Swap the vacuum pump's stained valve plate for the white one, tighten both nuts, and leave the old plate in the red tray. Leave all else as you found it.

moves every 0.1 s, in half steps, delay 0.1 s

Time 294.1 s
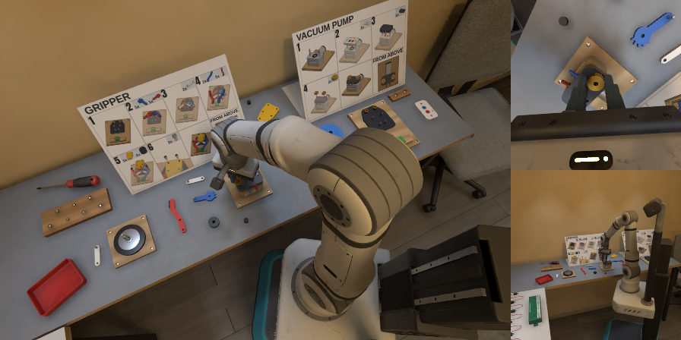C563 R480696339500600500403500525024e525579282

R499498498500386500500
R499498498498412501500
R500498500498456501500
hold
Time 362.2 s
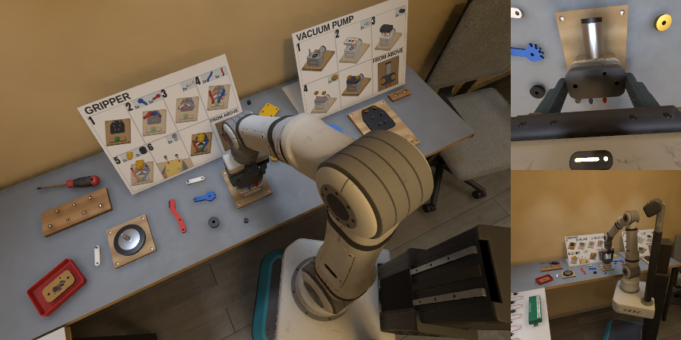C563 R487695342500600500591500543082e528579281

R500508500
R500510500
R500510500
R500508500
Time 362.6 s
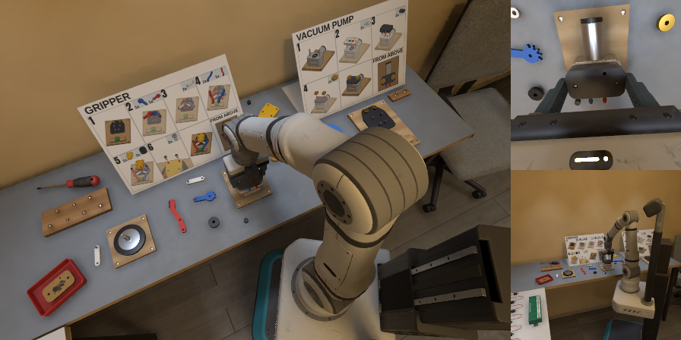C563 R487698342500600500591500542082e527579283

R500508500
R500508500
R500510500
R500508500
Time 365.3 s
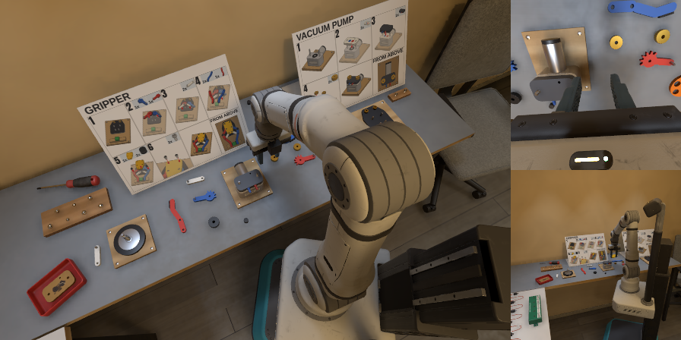C563 R503692358500600500590500544042e530579285

R575500572500496500500
R574506570
R568520562
R555538551502498499500
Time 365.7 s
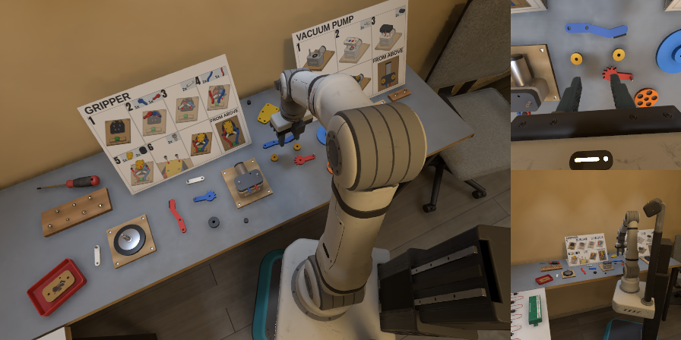C563 R519692372499600499589501546042e531581295

R535554534
R519560519
R508548507
R503530500
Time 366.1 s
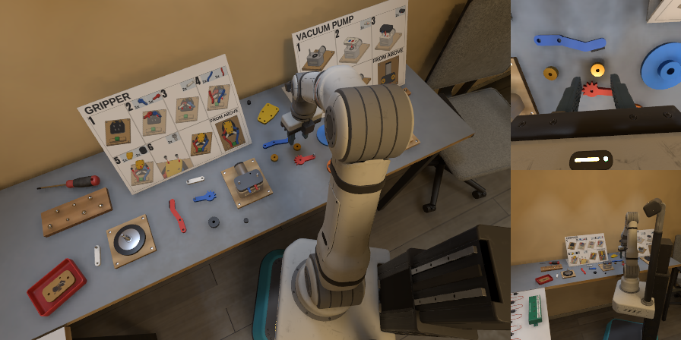C563 R526703379499600500589501546042e532585307

R502514499
R500504500
hold
hold
R500512500500498500496
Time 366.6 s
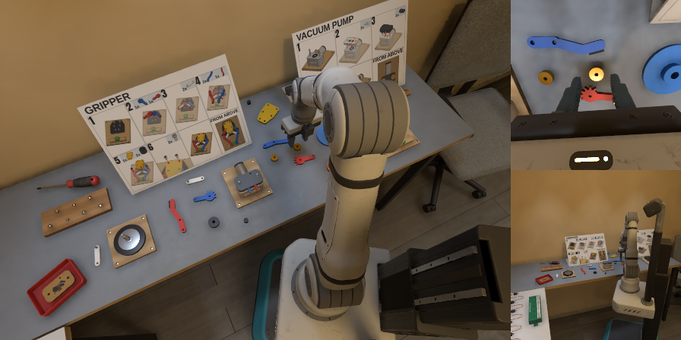C563 R526706379500600500589500546042e532586309

R500524500
R500532500
R500532500
R500528500
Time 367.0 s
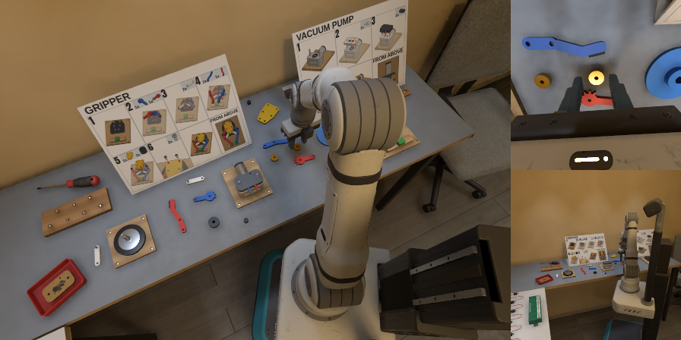C563 R526710379500600500588500547038e532587312

R500520500
R500510500
hold
hold
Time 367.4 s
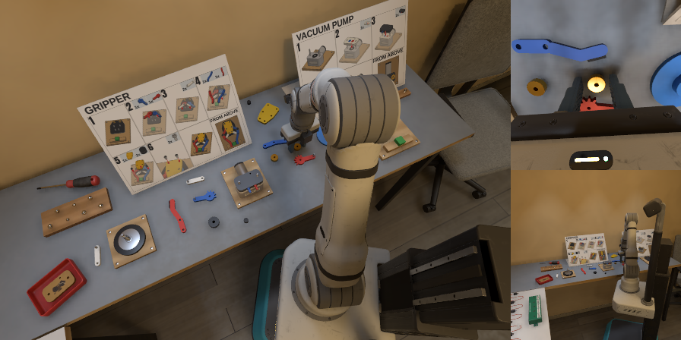C563 R526715379500600500588500547038e532589315

R502500499500500500477
hold
R500500500
hold
hold
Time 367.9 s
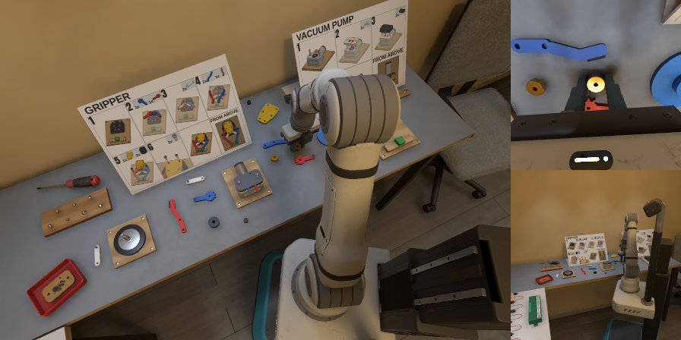C563 R526715379500600500588500547025e532589315

hold
R500492500
R500480500
R500470500
R500472500
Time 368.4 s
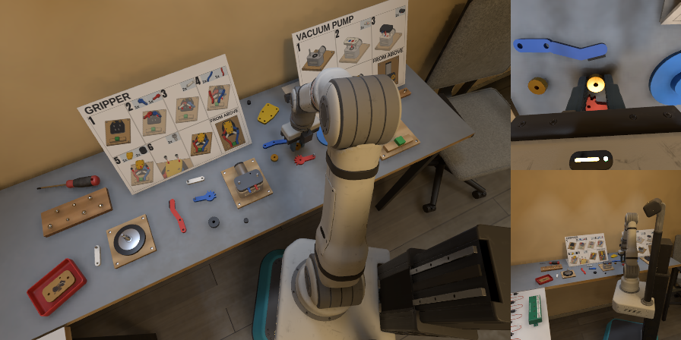C563 R526713379500600500588500547024e532588314

R500480500
R501490502
hold
R500500500
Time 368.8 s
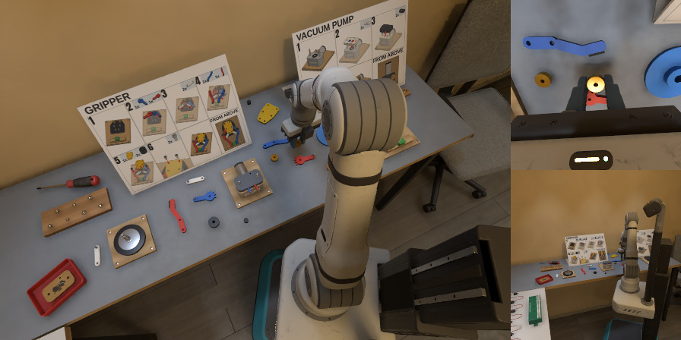C563 R526709379500600500588500547024e532587311

hold
R499490498
R499472498500496500500
R492448493500484500500
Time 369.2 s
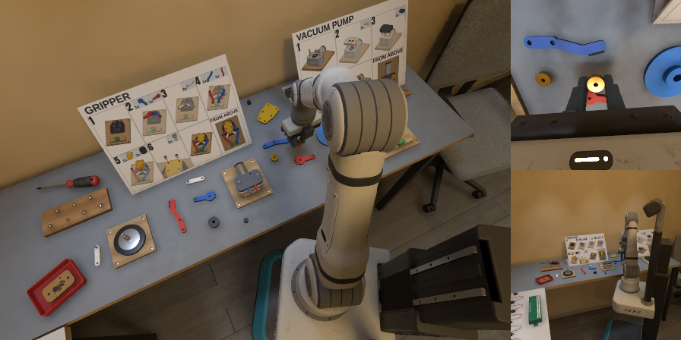C563 R526707379500600500588500548024e532587310

R485426483500464500500
R469420468500450500500
R449432448500442500500
R433454433499438498500
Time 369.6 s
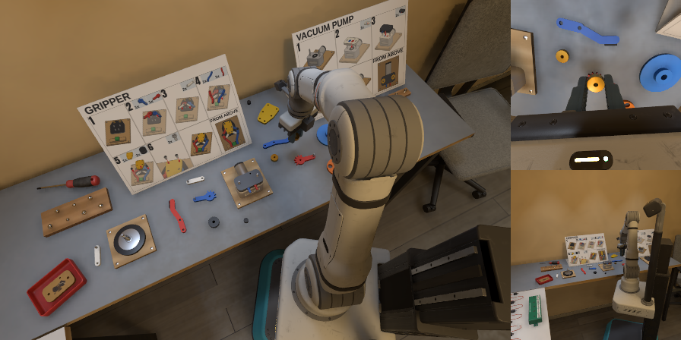C563 R521692374500600501571500570024e532582299

R427476425500436500500
R425492421498436501500
R424500420498436501500
R427504425498444501500
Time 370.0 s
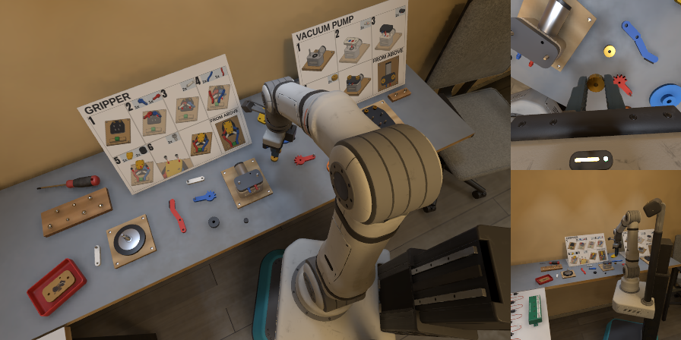C563 R506688358501600501531499595024e531579285

R437508435498460501500
R453512453498478501500
R471520474
R487518489
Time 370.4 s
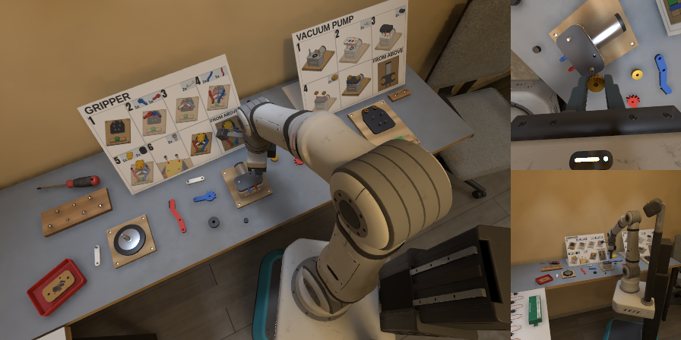C563 R494690345500600500506500600024e531578278

R498510497
R500502500501500502500
R500500500
hold
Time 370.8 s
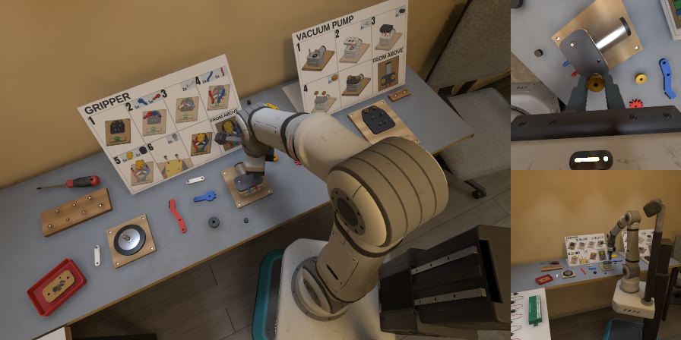C563 R493692345500600500506500600024e530578279

hold
R500504500
R500506500
R498508501
R498508501
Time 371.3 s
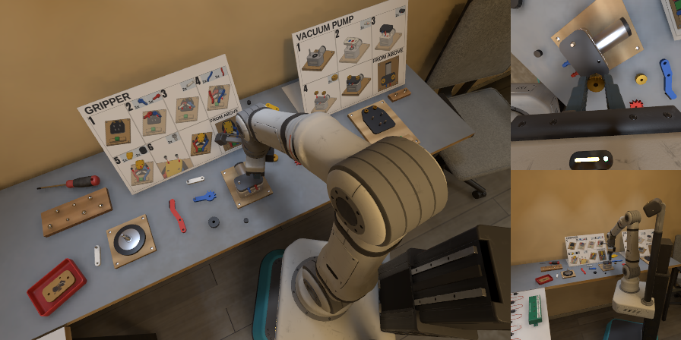C563 R493692345500600500506500600024e530578279

R500508500
R500508500
R500506500
R500506500
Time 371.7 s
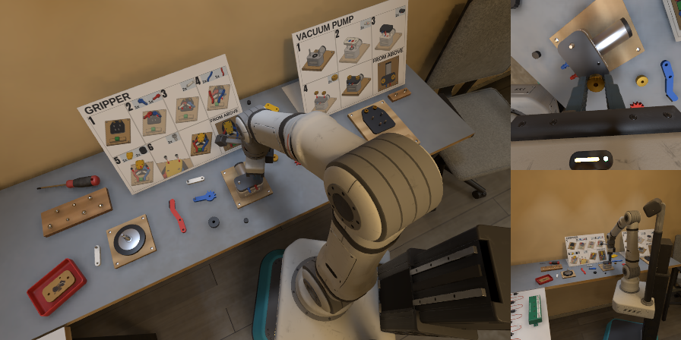C563 R493694345500600500506500600024e530579281

R500506500
R500506500
R500504500
R500504500
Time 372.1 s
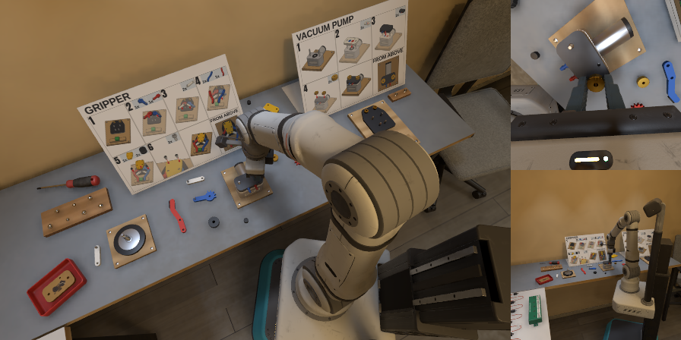C563 R493696345500600500506500600024e529579281

hold
hold
R498502501500542500500
R498502501500586500500
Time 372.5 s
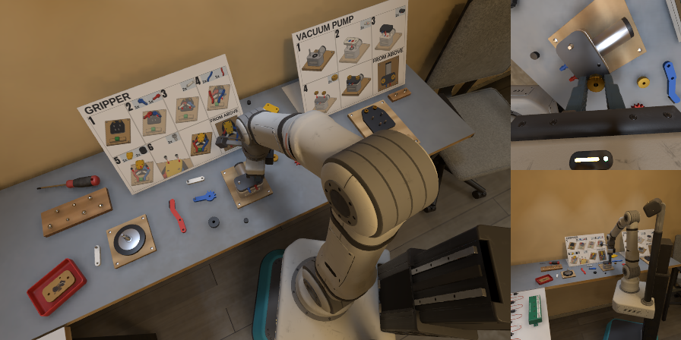C563 R493696345500600500509500600024e529579282

R498502501500606500500
R498500501500608500500
R498500501500608500500
R497500500500608500500
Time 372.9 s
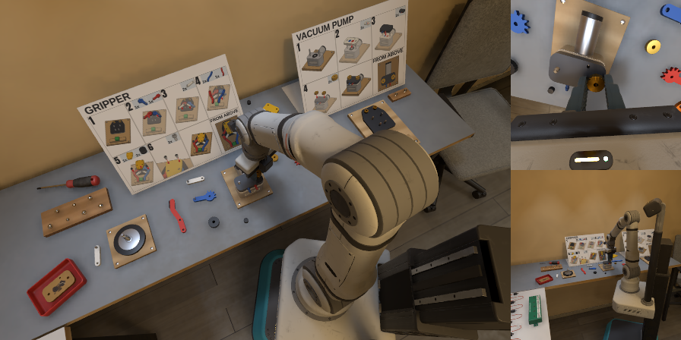C563 R493696345500600500575500566024e529579282

R497500500500608500500
R497500500500608500500
R497500500500608500500
R497500500498608501500
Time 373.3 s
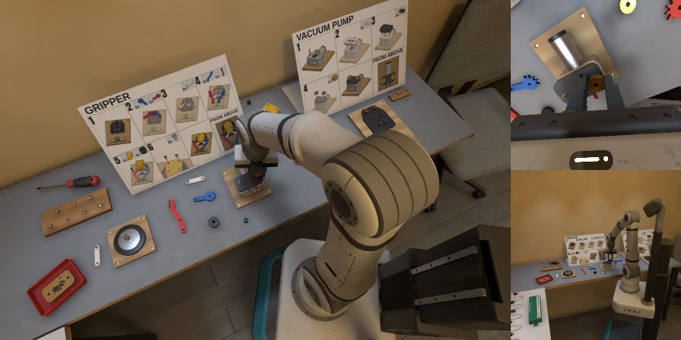C563 R493696345500600500600500493024e529579282

R497500500498608501500
R496500501500608500500
R496500501500608500500
R496500501498608501500
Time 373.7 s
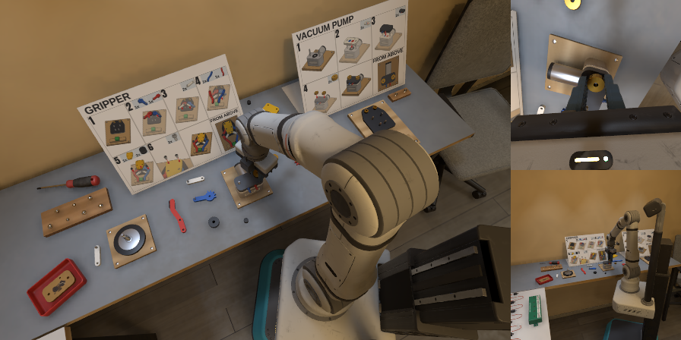C563 R493696344500600500566500425024e529579282

R496500501498608501500
R496500501498608501500
R497500502500608500500
R497500502500608500500
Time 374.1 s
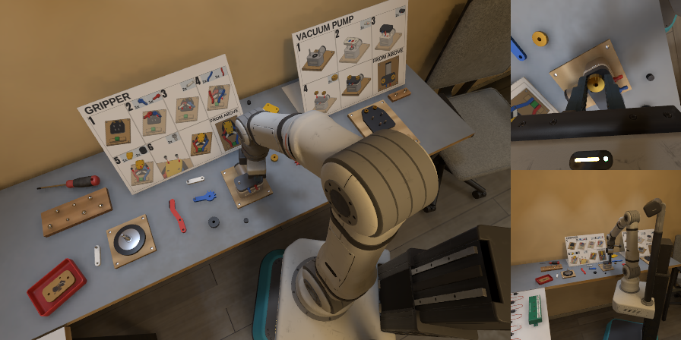C563 R493696344500600500493500400024e529579282

R497500502501608502500
R497500502501600502515
R497500502500564500508
R497500502500526500500
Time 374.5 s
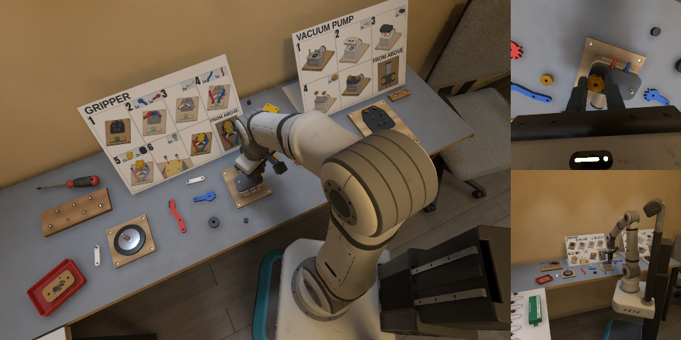C563 R493696344500600500429500430024e529579282

hold
R500500500501492502500
R502500499501454502500
R500500500500412500500
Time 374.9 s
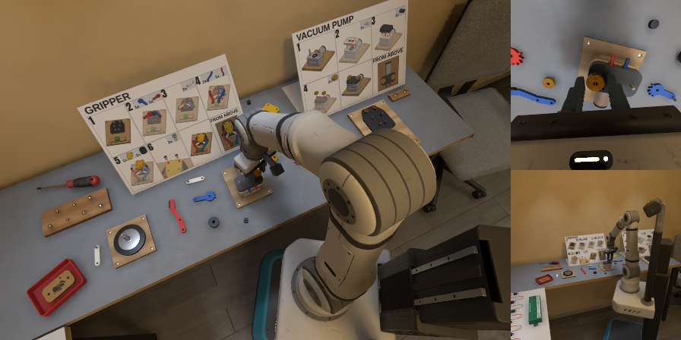C563 R493696345499600500430500429032e529579282

R500500500500390500500
R500500500500386500500
R502498499500388500500
R500498500500388500500
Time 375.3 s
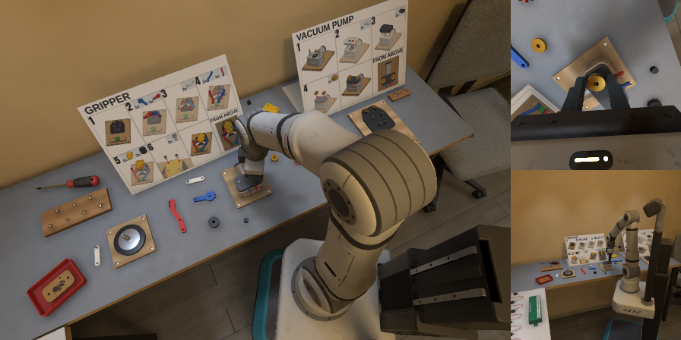C563 R493696344500600500501500400032e529579282

R500500500500386500500
R500500500500386500500
R500500500500386500500
R500500500500386500500
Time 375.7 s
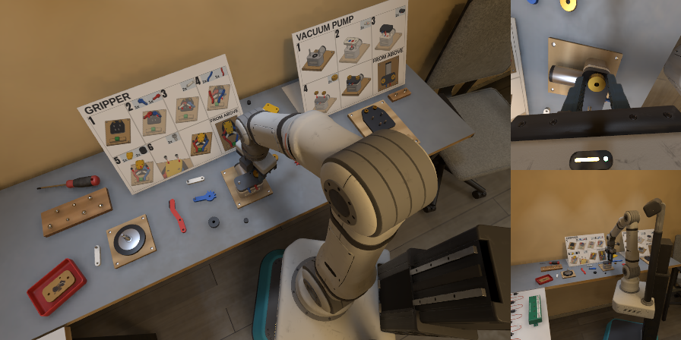C563 R493696345500600500575500434032e529579282

R500500500500386500500
R500500500500388500500
R500500500500388500500
R500500500500386500500
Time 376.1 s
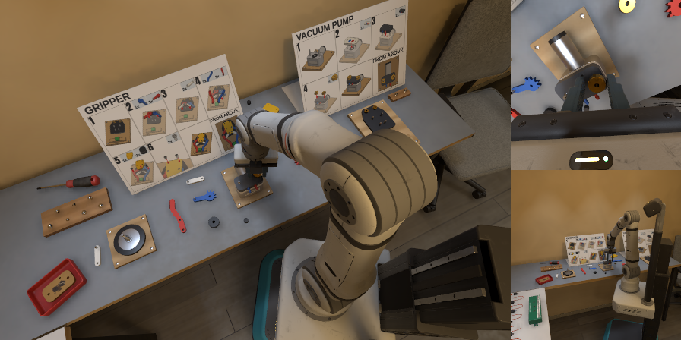C563 R493696345500600500599500511032e529579282

R500500500500386500500
R500500500502386499500
R500500500502386499500
R500500500500386500500
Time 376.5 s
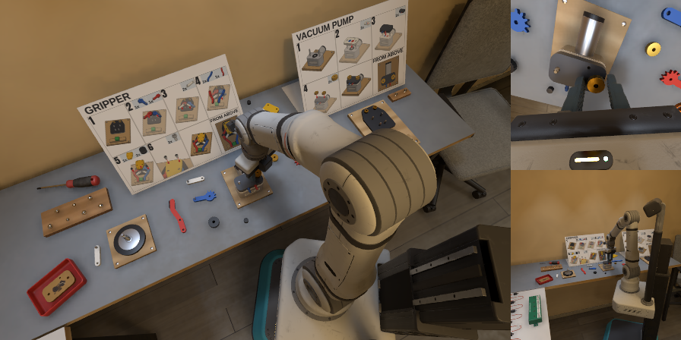C563 R493696345500600500558499581032e529579282

R500500500500388500500
R500500500500388500500
R500498500500386500500
R500498500500386500500
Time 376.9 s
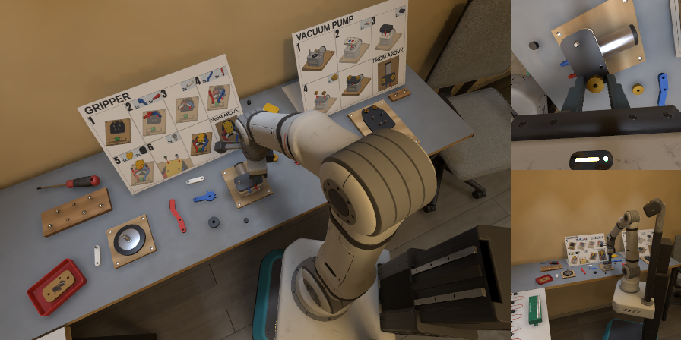C563 R493696345500600500479500598032e529579282

R500500500500386500500
R500500500500388500500
R500500500500388500500
R500500500501386502500
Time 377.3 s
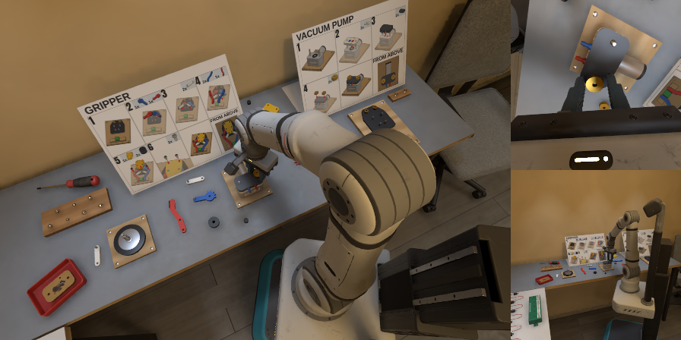C563 R492696345500600500413500550032e529579282

R500500500501386502500
R500500500500394500500
R500500500500434500500
R500500500500476500500
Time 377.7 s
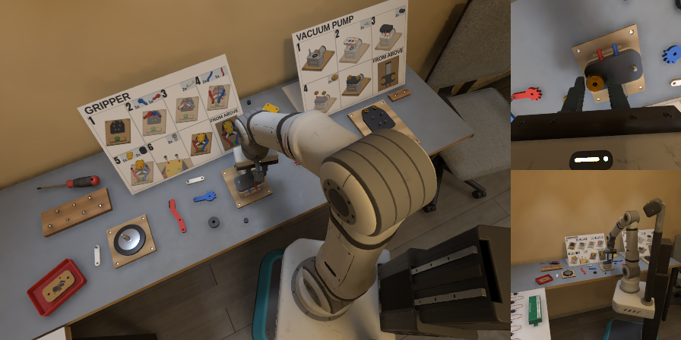C563 R492696345499600500403499474032e529579282

R500498500500496500500
R500498500500500500489
hold
hold
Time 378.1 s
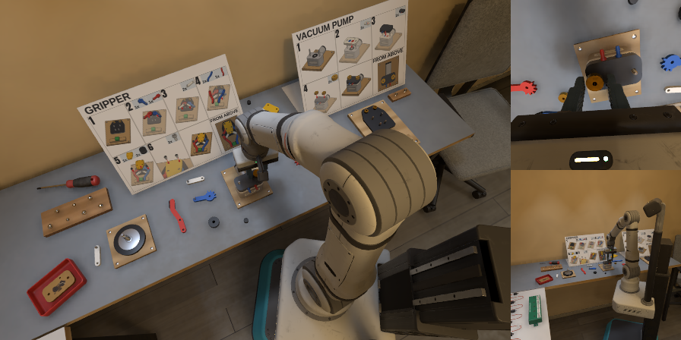C563 R493696345499600500405499470029e529579282

hold
R497500500500500500494
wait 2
R497500500500546500500
R497500500500594500500
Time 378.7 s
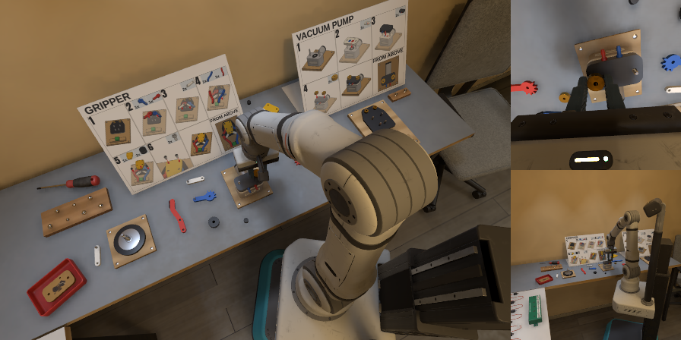C563 R493696345500600500405500470024e529579282

R497500500500612500500
R497500500500614500500
R497500500500616500500
R497500500500616500500
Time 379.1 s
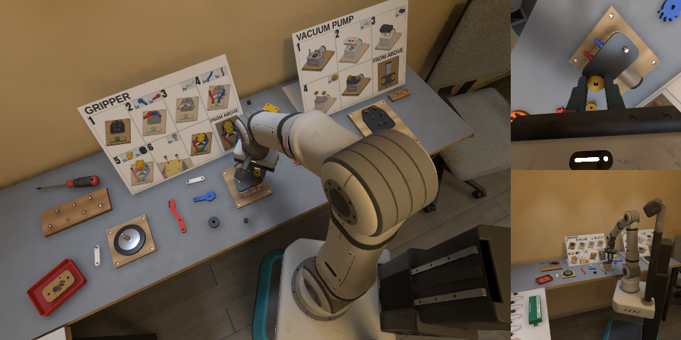C563 R493696345500600500409500542024e529579282

R496500501500614500500
R496500501498614501500
R496500501498616501500
R496500501501616502500
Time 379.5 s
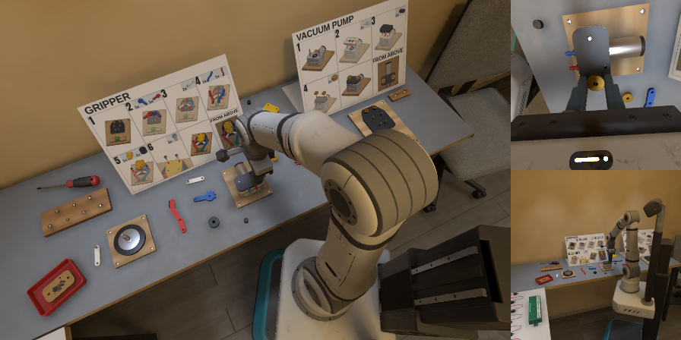C563 R493696345500600500470500596024e529579282

R494500502501614502500
R494500502500614500500
R495500504500616500500
R495500504501616502500
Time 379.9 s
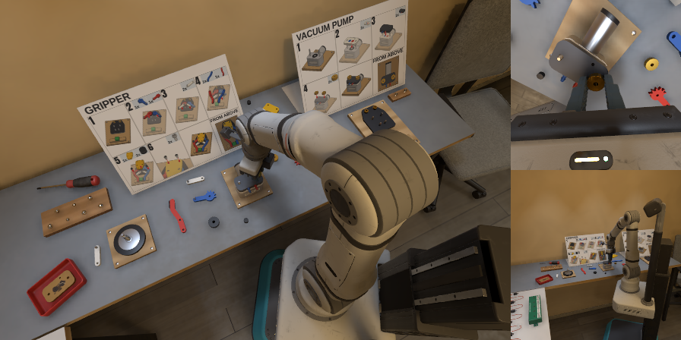C563 R493696345501600500551500586024e529579282

R495500504501614502500
R495500504501614502500
R495500504501616502500
R498500504501616502500
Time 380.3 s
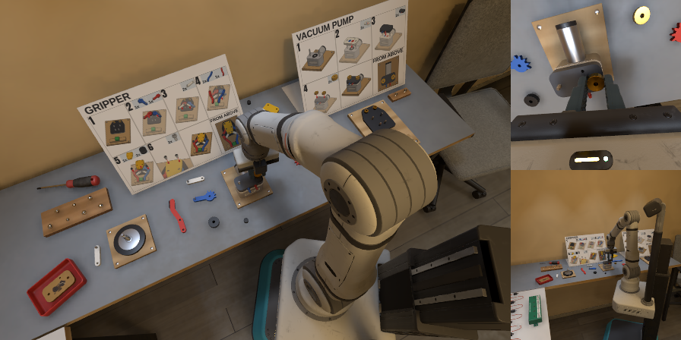C563 R493696344501600499598500520024e529579282

R498500504502614499500
R498500504502614499500
R498500504500616500500
R498500504501616502500
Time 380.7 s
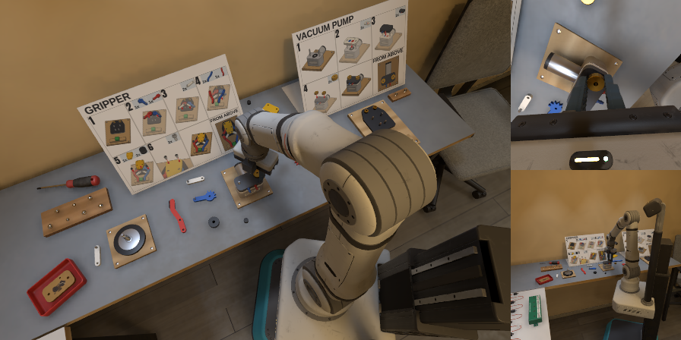C563 R493696344501600499580499440024e529579282

R498500504503614500500
R500500503502614499500
R500500503500616500500
R500500503500616500500
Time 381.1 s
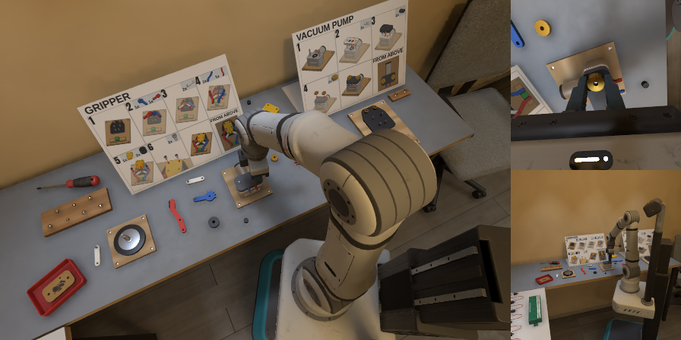C563 R493696344500600499510499400024e529579282

R498500501500614500500
R498500501500604500515
R498500501500566500508
R498498501500526500500
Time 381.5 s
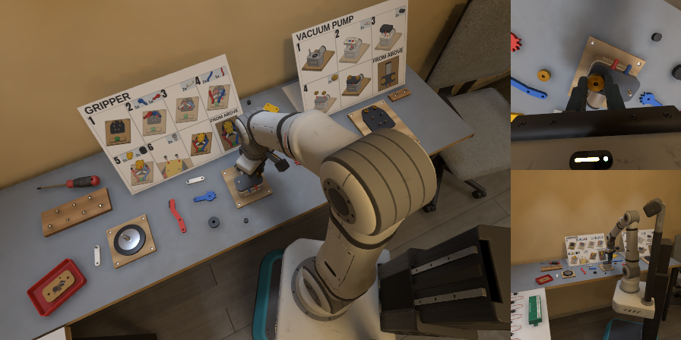C563 R493696344499600499434499425024e529579282

hold
R500500500500492500500
R500500500500452500500
R500500500500410500500
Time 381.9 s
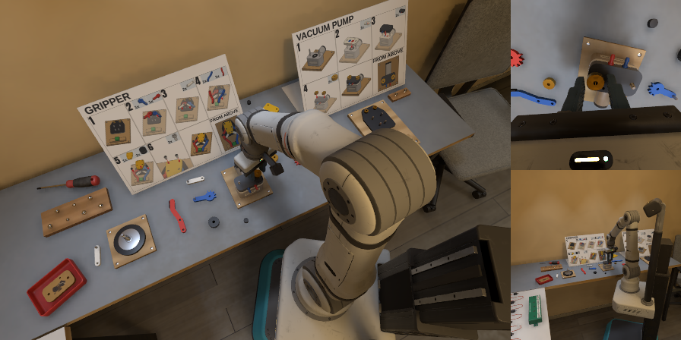C563 R493696345499600499427499432032e529579282

R502500499501390502500
R502500499501388502500
R500500500500388500500
R500500500500386500500
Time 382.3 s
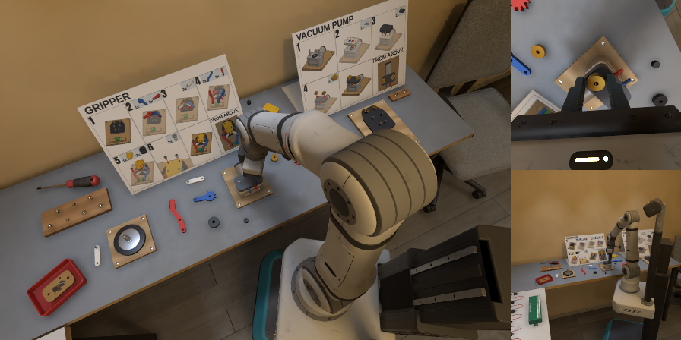C563 R493696344499600500491499400032e529579282

R500500500500386500500
R500500500500386500500
R500500500500386500500
R500500500500386500500
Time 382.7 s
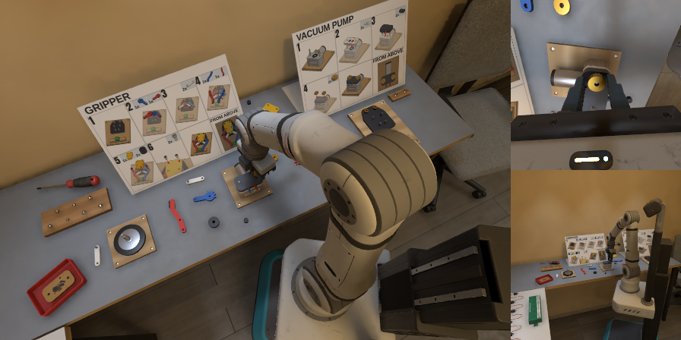C563 R493696345500600499568500427032e529579282

R500500500500388500500
R500500500500388500500
R500500500500386500500
R500498500500386500500
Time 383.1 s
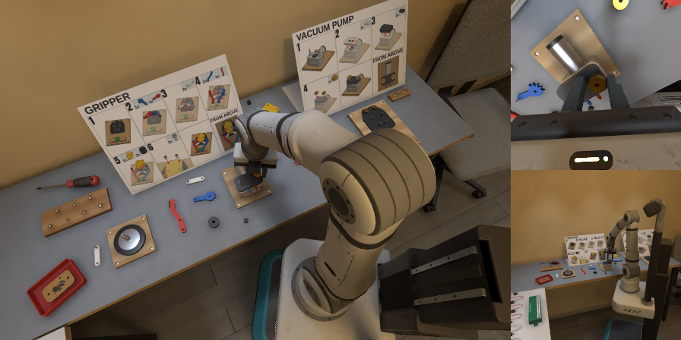C563 R493696345500600500600500501032e529579282

R500500500500386500500
R500500500500386500500
R500500500500388500500
R500498500500388500500
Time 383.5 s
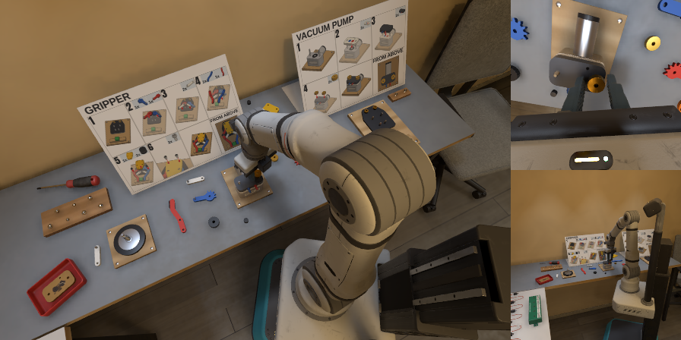C563 R493696345500600500566500575032e529579282

R500500500500386500500
R500500500501386502500
R500500500501386502500
R500500500500386500500
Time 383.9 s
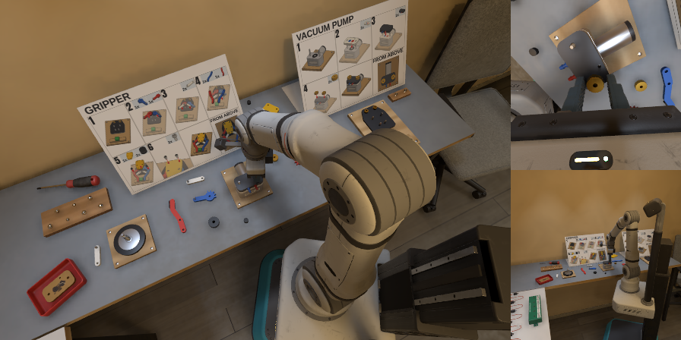C563 R493696345500600500488500599032e529579282

R500500500500388500500
R500500500500388500500
R502498499500386500500
R500500500500386500500
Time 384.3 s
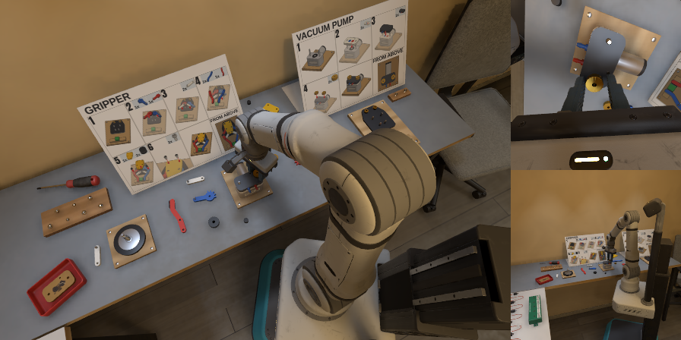C563 R493696345499600500419500558032e529579282

R498500501501386502500
R500500500501394502500
R500500500500434500500
R500500500500476500500
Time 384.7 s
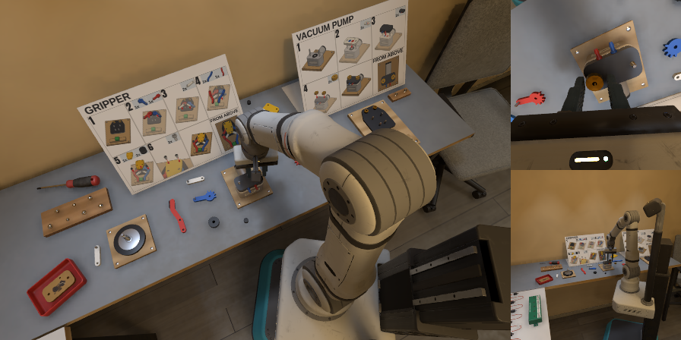C563 R492696345499600500401499489032e529579282

hold
R502498499500500500489
R500500500
hold
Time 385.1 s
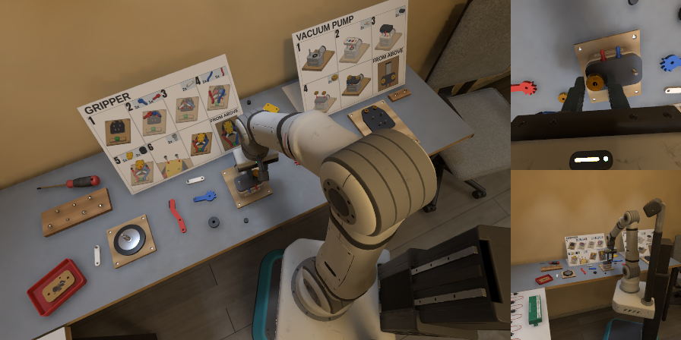C563 R493696344499600500405499470032e529579282

hold
hold
R497500500500500500495
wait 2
R497500500500548500500
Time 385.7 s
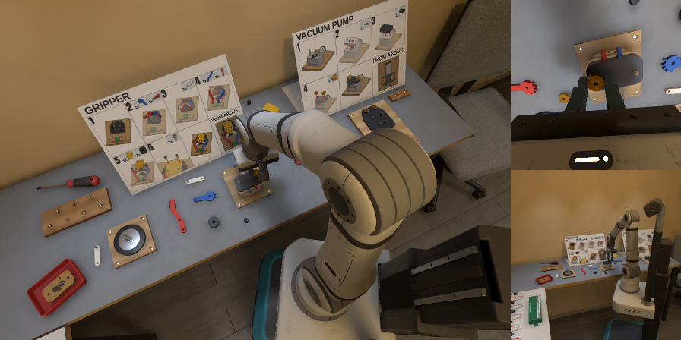C563 R493696345500600500405499469024e529579282

R497498500500594500500
R497498500500612500500
R497498500500614500500
R497498500500616500500
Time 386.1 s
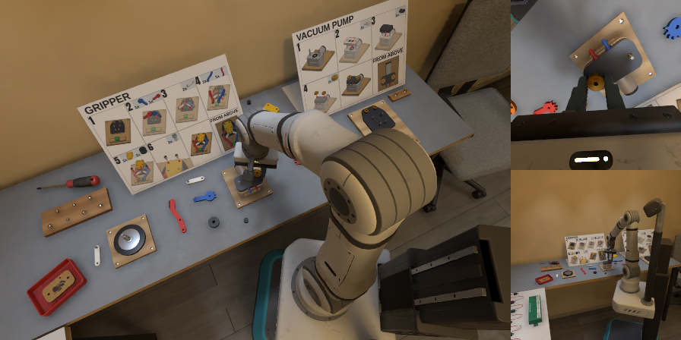C563 R493696345500600500402500522024e529579282

R497498500500616500500
R496498501500614500500
R496498501500614500500
R496498501500616500500
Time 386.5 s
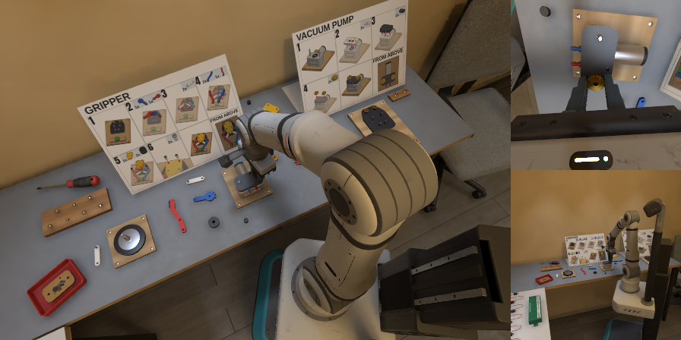C563 R493696345500600500451500587024e529579282

R496498501500616500500
R494498502500614500500
R494498502501614502500
R495498504501616502500
